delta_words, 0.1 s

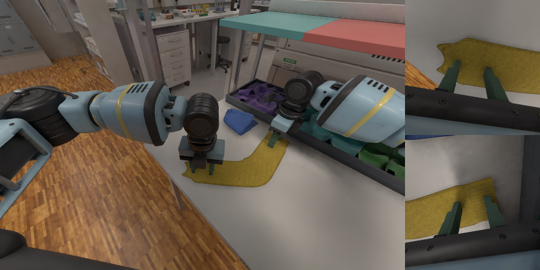R 262 391 353, 0 100 0, 71 0 71, 40. L -1 392 233, 0 100 0, 99 0 -14, 42. Base. Head 9 46. Camera 1206, 0 72 70, 100 0 0

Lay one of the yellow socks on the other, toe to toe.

R left 1 down 2 near 1 tipaway 0 close 7 L right 1 down 2 close 8 B500500500 E500500
